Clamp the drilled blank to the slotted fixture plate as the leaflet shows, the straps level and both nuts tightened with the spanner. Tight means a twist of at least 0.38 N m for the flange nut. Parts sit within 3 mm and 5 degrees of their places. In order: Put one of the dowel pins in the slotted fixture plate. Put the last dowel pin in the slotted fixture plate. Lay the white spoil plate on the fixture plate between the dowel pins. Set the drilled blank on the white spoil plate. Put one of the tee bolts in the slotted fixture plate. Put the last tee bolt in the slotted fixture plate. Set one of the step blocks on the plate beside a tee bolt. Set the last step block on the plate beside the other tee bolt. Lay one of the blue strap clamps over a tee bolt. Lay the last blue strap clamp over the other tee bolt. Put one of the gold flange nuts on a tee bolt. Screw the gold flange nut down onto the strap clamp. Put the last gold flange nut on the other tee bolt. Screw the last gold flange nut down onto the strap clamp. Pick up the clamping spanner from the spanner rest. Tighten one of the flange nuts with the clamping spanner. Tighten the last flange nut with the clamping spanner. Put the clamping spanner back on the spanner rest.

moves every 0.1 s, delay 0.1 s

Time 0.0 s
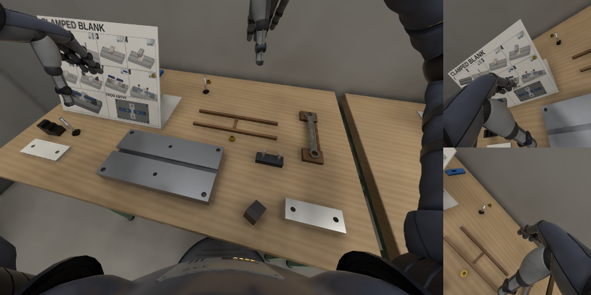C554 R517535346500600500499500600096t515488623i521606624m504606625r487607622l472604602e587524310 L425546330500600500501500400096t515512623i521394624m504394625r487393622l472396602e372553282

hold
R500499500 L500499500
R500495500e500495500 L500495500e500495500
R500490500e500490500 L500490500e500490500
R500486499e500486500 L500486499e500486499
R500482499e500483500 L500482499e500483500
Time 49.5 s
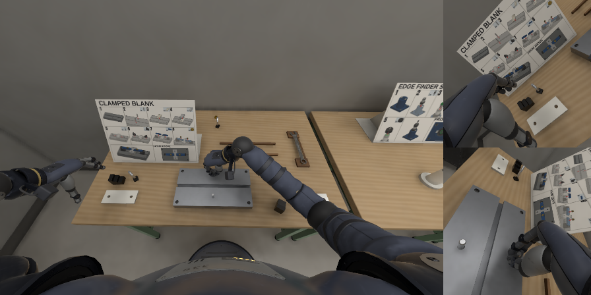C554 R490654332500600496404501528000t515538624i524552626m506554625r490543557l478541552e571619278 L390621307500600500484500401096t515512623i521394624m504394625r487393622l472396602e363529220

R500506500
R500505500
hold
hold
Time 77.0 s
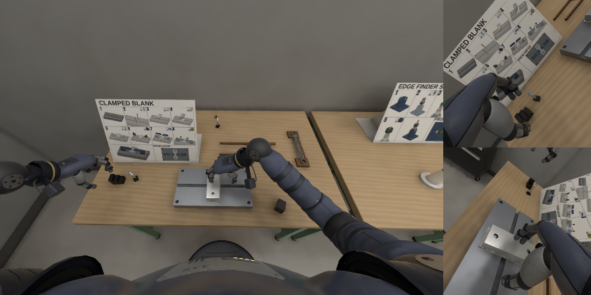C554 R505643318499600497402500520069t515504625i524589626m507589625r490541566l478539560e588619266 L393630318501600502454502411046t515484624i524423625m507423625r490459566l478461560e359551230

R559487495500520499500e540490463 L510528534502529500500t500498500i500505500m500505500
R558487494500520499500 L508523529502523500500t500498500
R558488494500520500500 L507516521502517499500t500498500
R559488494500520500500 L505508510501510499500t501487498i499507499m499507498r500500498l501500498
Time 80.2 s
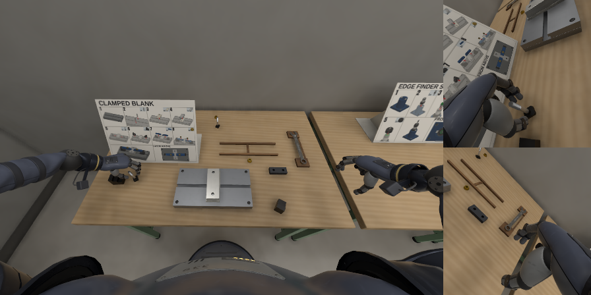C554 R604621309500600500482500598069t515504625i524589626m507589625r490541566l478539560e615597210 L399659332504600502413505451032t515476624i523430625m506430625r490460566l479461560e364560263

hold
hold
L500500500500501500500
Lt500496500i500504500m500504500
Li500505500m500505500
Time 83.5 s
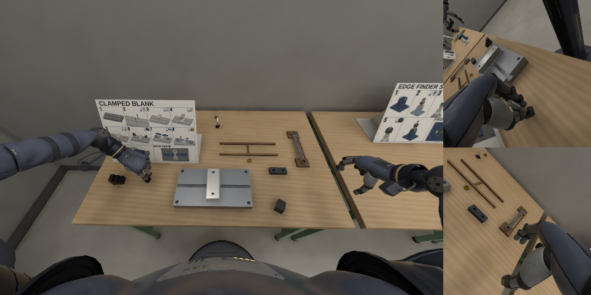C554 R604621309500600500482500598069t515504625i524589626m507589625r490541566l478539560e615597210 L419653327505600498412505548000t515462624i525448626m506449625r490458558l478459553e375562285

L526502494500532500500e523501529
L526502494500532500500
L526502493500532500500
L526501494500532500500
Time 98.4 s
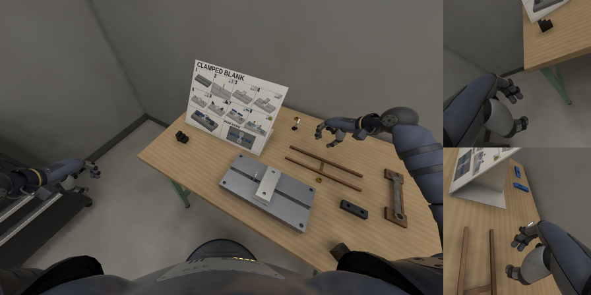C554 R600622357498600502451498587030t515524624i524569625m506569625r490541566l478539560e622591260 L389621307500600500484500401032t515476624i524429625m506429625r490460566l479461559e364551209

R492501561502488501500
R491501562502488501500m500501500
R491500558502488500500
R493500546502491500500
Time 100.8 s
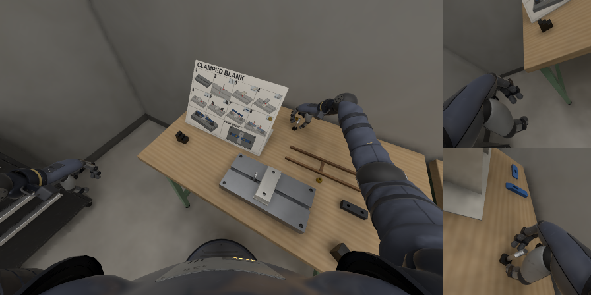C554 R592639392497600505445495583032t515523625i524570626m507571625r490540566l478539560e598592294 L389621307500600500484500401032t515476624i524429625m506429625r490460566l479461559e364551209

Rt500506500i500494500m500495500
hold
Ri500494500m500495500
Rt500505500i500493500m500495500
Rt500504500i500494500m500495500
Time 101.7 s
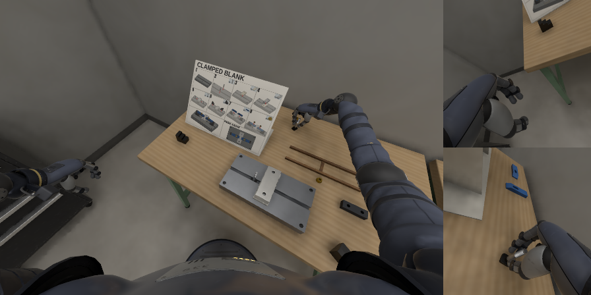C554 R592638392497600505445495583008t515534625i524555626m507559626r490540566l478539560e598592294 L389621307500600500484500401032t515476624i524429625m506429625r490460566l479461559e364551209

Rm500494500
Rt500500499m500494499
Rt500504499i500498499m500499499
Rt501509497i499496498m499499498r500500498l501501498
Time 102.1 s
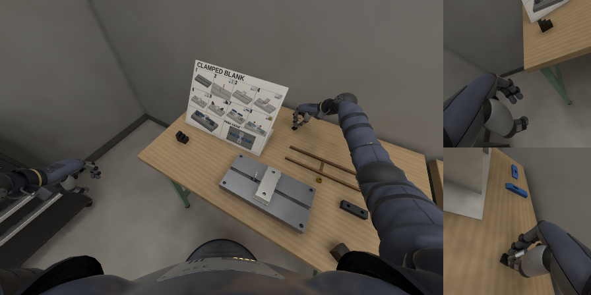C554 R592638392497600505445495583003t515535625i524552626m507554626r490540566l478539560e598592294 L389621307500600500484500401032t515476624i524429625m506429625r490460566l479461559e364551209

Rt501509498i499497499m500500499r500500497
Rt501507498m500498499l501500497
R500497500t501505499m500497499r500500497l500500498
R500489500500499500500l500500498
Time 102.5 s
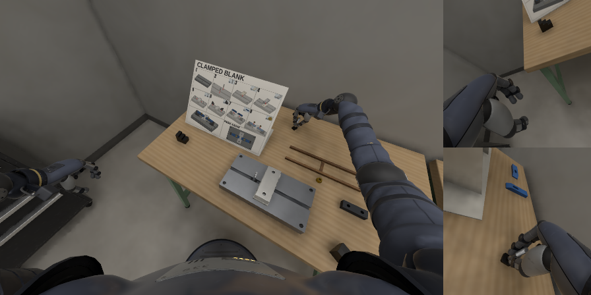C554 R592638392497600505445495583001t515538624i524551625m507556625r490540563l479539557e598592294 L389621307500600500484500401032t515476624i524429625m506429625r490460566l479461559e364551209

R500477500500497500500
R500461500500493500500r500501498l500501498
R501448500500489500500
R501440500500487500500t501506498m500496498r500501498
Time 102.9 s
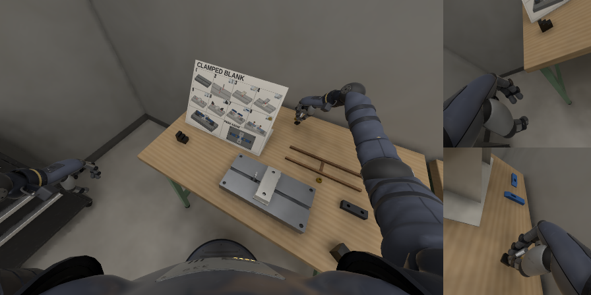C554 R592623392497600505437494578001t515538625i524551625m506555625r490541560l478540554e600586296 L389621307500600500484500401032t515476624i524429625m506429625r490460566l479461559e364551209

R500438498499486500500t501507498i499496499l500501499
R499438492499485500500r500501498l500501499
R498442483500482501500l501501498
R497455469500477501500
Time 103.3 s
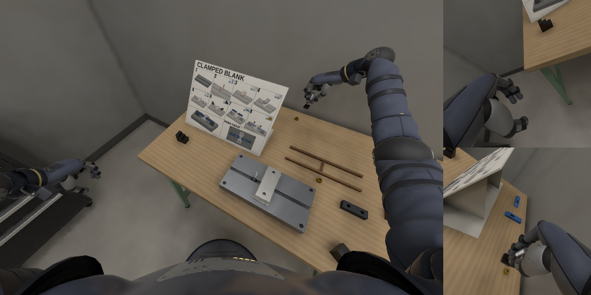C554 R592600390496600503423495564000t515538624i524551626m506555625r490542559l478541553e601576301 L389621307500600500484500401032t515476624i524429625m506429625r490460566l479461559e364551209

R496469457500472500500
R495484447500470500500e519505482
R494494440499471500500e529506471
R494499437499471500500e535499464
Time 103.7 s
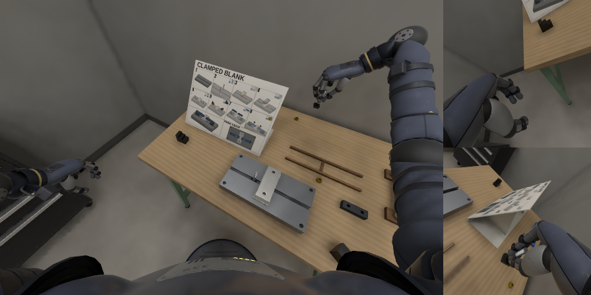C554 R590588371495600503404495529000t515538624i523550626m506555625r490542558l479542552e607573297 L389621307500600500484500401032t515476624i524429625m506429625r490460566l479461559e364551209

R493501436499471501500e536491461
R493501436499471501500e533486461
R492502435498471501500e527488463
R492503436498471501500e521492466
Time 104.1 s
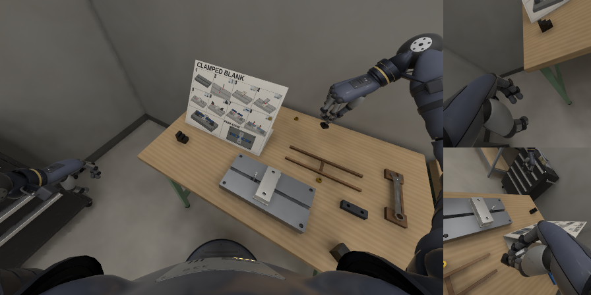C554 R587588344496600501401496486000t515538624i523550626m507555625r490542558l479542552e621570281 L389621307500600500484500401032t515476624i524429625m506429625r490460566l479461559e364551209

R492507437498471501500
R493516440499472501500
R493526443499474501500
R494538450498478501500
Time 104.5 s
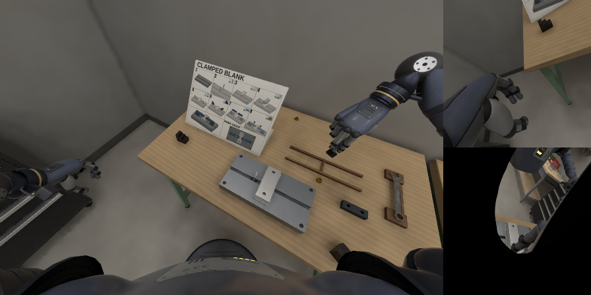C554 R584593317496600499415496447000t515538624i523550625m507555625r490542558l479542552e629567266 L389621307500600500484500401032t515476624i524429625m506429625r490460566l479461559e364551209

R494546457498483501500
R495552463499485500500
R496554467500486500500
R496554469500486500500
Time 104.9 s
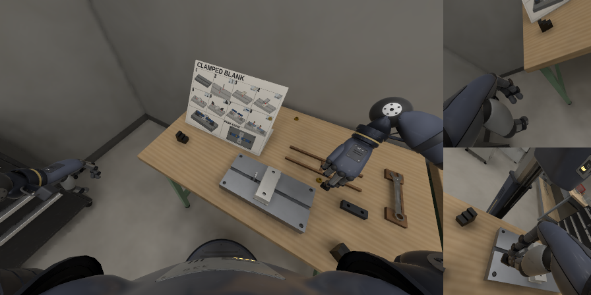C554 R581616298497600496434495425000t515538624i523550625m507555625r490542558l479542552e633565253 L389621307500600500484500401032t515476624i524429625m506429625r490460566l479461559e364551209

R497550471500487500500
R497539476500490501500
R498527484500493501500
R499513492
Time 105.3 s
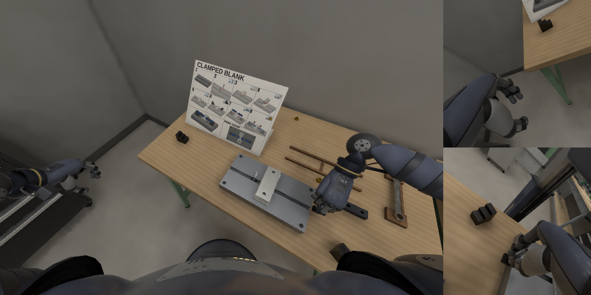C554 R580633288496600496446495416000t515538624i523550625m507555625r490542558l479542552e633568250 L389621307500600500484500401032t515476624i524429625m506429625r490460566l479461559e364551209

hold
R500499500
hold
R500499500500499500500
R499498501502498501500
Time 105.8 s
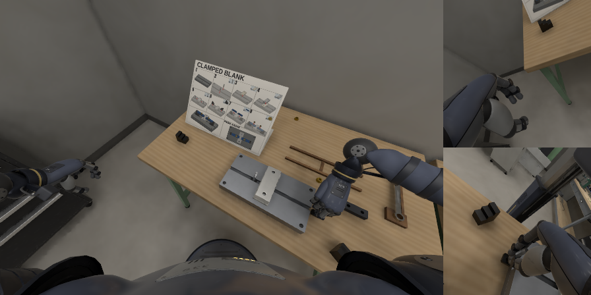C554 R580634287497600496447495415000t515538624i523550625m507555625r490542558l479542552e633568250 L389621307500600500484500401032t515476624i524429625m506429625r490460566l479461559e364551209

R499498501504498502500
R499498500t500507498i500498499m499495498r500500499
R499499500501499501500
R500500500
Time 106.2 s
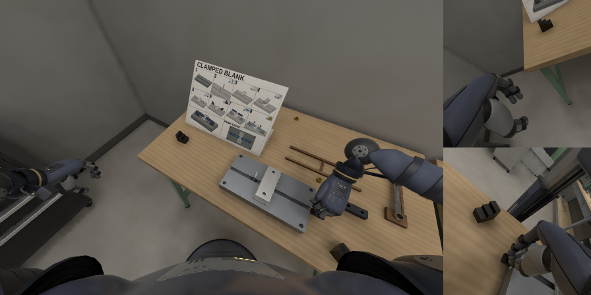C554 R579634288495600499449497414000t515538624i524550625m506555625r490542557l479542552e634567250 L389621307500600500484500401032t515476624i524429625m506429625r490460566l479461559e364551209

hold
R500500500
R499501501
R497501501
R497501501
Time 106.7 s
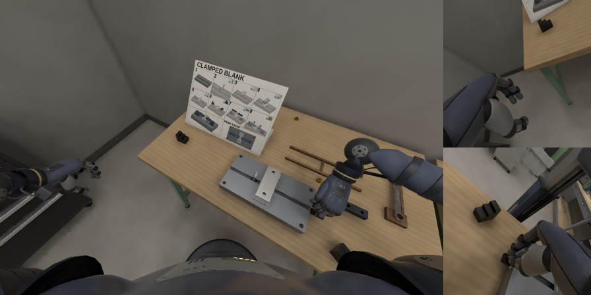C554 R579634288494600499449497414000t515539624i524550625m506555625r490542557l479542552e633568250 L389621307500600500484500401032t515476624i524429625m506429625r490460566l479461559e364551209

R498501501
R499502501
R498502501
R497500502
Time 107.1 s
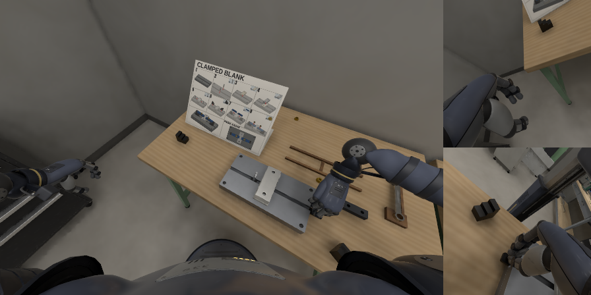C554 R578635288494600499450497414000t515539624i524550625m506555625r490542557l479542552e633569250 L389621307500600500484500401032t515476624i524429625m506429625r490460566l479461559e364551209

R496499503
R495498503
R496498502
R498499501
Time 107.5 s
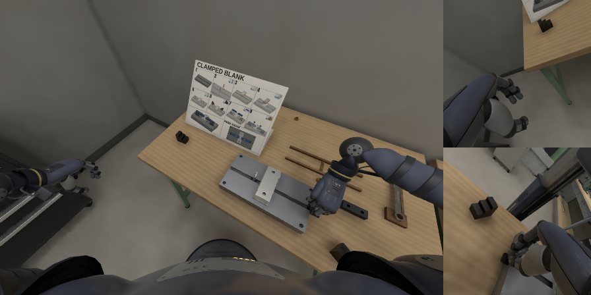C554 R576634289494600499449497414000t515539624i524550625m506555625r490542557l479542552e632571252 L389621307500600500484500401032t515476624i524429625m506429625r490460566l479461559e364551209

Rt499506498
hold
hold
R496499502501500502500
R492499504502500504500e500499502
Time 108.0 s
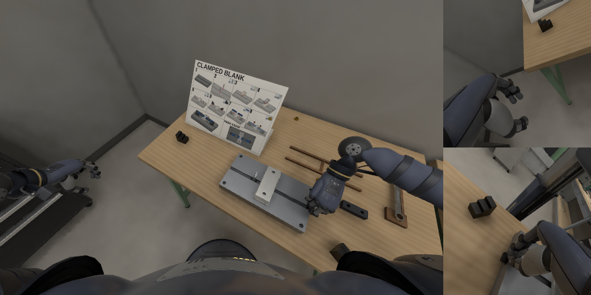C554 R576634290494600500449497414000t515538624i524550625m506555625r490542557l479542552e632571252 L389621307500600500484500401032t515476624i524429625m506429625r490460566l479461559e364551209

R491500505503500505500
R491500506503500504500
R488500507502500503500
R484499509
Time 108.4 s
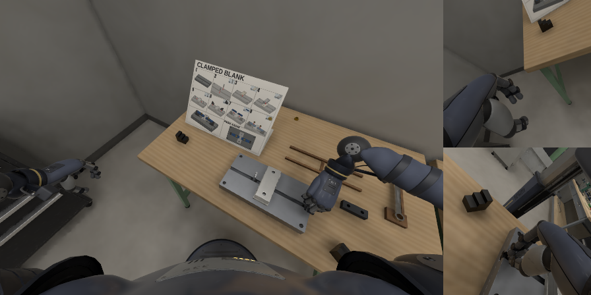C554 R572634292489599503450497414000t515539624i524550625m506555625r490542557l479542552e632572253 L389621307500600500484500401032t515476624i524429625m506429625r490460566l479461559e364551209

R482499510
R481500511
R481500511
R481499512
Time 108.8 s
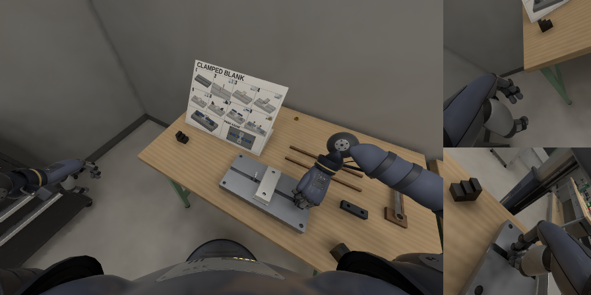C554 R564634297487599504450497414000t515539624i524550625m506555625r490542557l479542552e627580259 L389621307500600500484500401032t515476624i524429625m506429625r490460566l479461559e364551209

R481499511
R481500511
R482500510
R484499509
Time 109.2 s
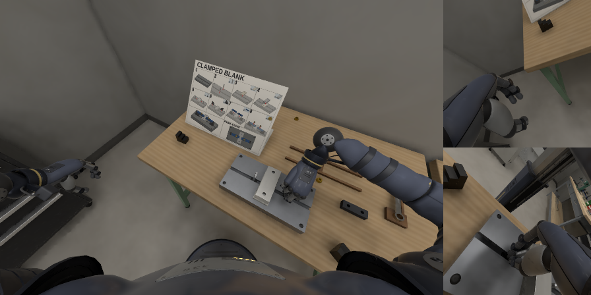C554 R557634301487599504450497414000t515539624i524550625m506555625r490542557l479542552e623585265 L389621307500600500484500401032t515476624i524429625m506429625r490460566l479461559e364551209

R490499506
hold
hold
R500500499
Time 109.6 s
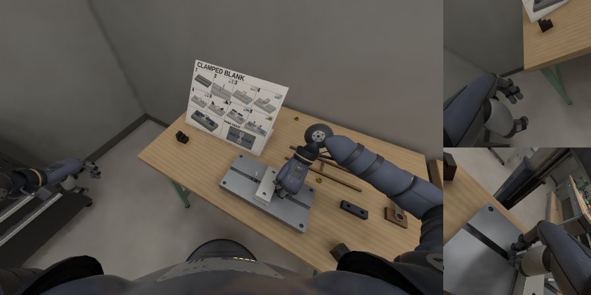C554 R552634304487599504450497414000t515539624i524550625m506555625r490542557l479542552e620588268 L389621307500600500484500401032t515476624i524429625m506429625r490460566l479461559e364551209

hold
hold
Rt500503499i499499500m500497499
Rt500499500i500499500m500499500
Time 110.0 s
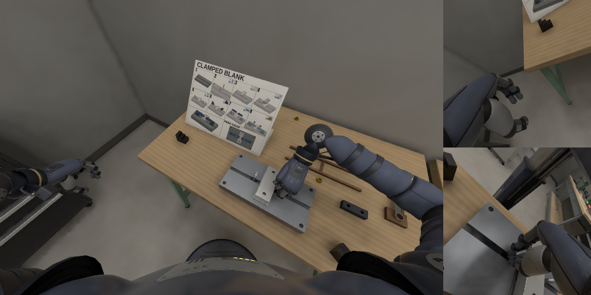C554 R552634304487599504450497414000t515539624i524550625m506555625r490542557l479542552e620588268 L389621307500600500484500401032t515476624i524429625m506429625r490460566l479461559e364551209

Rt500498500i500502500m500502500
Rt500497500i501504500m500503500
Rt500497500i501507501m500504500
Rt500493500i500512500m500508500r500500502l500499502
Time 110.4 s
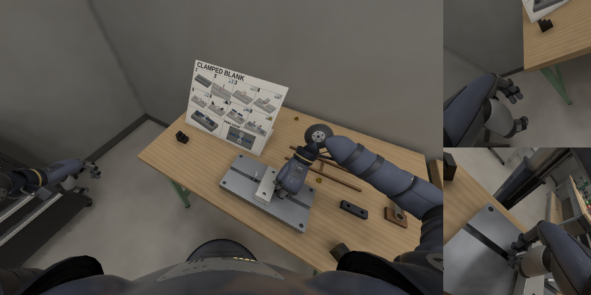C554 R552634304487599504450497414004t515536624i524553625m506557626r490542557l479542552e620588268 L389621307500600500484500401032t515476624i524429625m506429625r490460566l479461559e364551209

Rt500487500i500517500m500513500l500498503
Rt500490500r500498506l501497503
Ri499508500r500499504l501498503
Rm501502500r500500504l501499503
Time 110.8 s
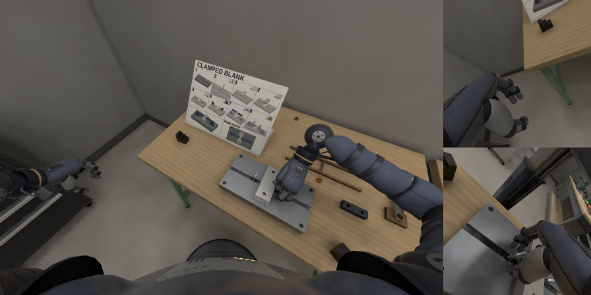C554 R552634304487599504450497414031t514524624i524570626m506570626r490540562l479539556e620588268 L389621307500600500484500401032t515476624i524429625m506429625r490460566l479461559e364551209

Rr500500502l500500502
Rr500500502l500500502
R500493500r500500502
R500479500r500500502l500500501
R500471500l500501501
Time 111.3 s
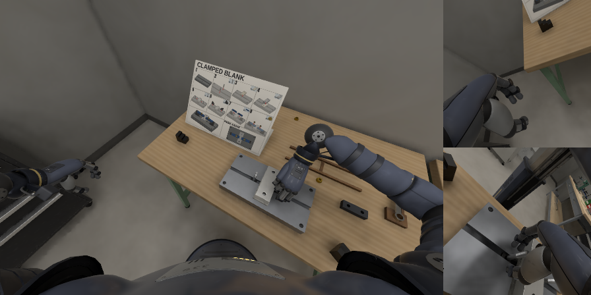C554 R552632304487599504450497414032t514524624i523570626m507571626r490541565l479538558e620587269 L389621307500600500484500401032t515476624i524429625m506429625r490460566l479461559e364551209

R500472500
R500481500
R500491500
R500498500
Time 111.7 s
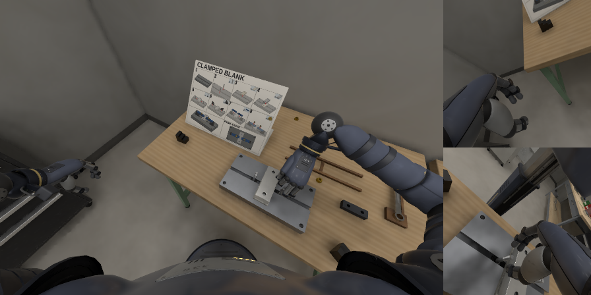C554 R552622304487599504450497414032t514524624i523570626m507571626r490541566l479539559e621585270 L389621307500600500484500401032t515476624i524429625m506429625r490460566l479461559e364551209

hold
hold
R508497501499511500500 L512501513500502500500t500510500i500491500m500491500
R516493502499522500500 L525503527500503500500t500511500i500489500m500489500
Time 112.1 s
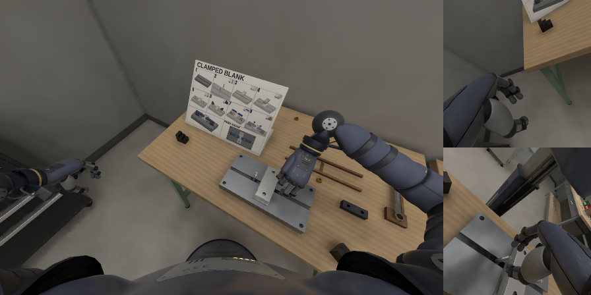C554 R554621304488599504445497417032t514524624i523570626m507571626r490541566l479539559e623584269 L391621309500600500483500401035t515478624i524428625m506428625r490460566l479461559e363551212

R522492502499528499500 L535504538500505500500
R523491502498530499500 L539504543500505500500
R523491502498531499500 L540504544500506500500
R523491502499531499500 L539504544500506500500
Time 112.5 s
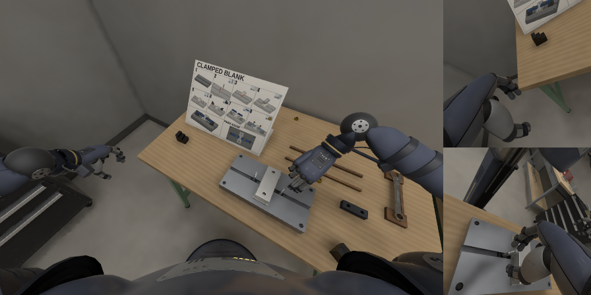C554 R563618305492599506414496448032t514524624i523570626m507571626r490541566l479539559e632570254 L407623326500600500476500403054t515487624i524419625m506419625r490460566l479461559e359551238

R523490502499531499500 L540504544501505500500
R523490503499531499500 L540504544501505500500
R523491503499531499500 L540504544500506500500e518497563
R523491503498532499500e498440477 L540504544500506500500
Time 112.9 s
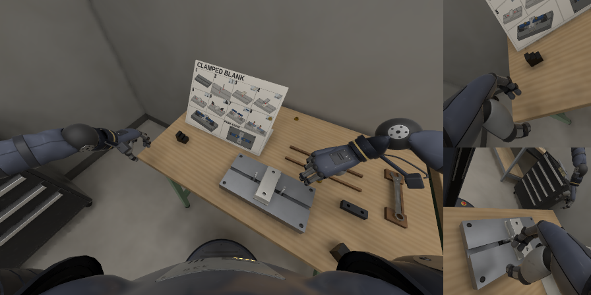C554 R573614306497600507400497493032t514524624i523570626m507571626r490541566l479539559e636545242 L424625345500600499468499405054t515487624i524418625m506419625r490460566l479461559e364550267

R523491502498532500500e494449477 L539504544501505500500
R523490503499531500500e492456477 L539505543501505500500
R523490502499531500500e489460481 L539504543501505500500
R523491502499531501500 L537504540501505500500
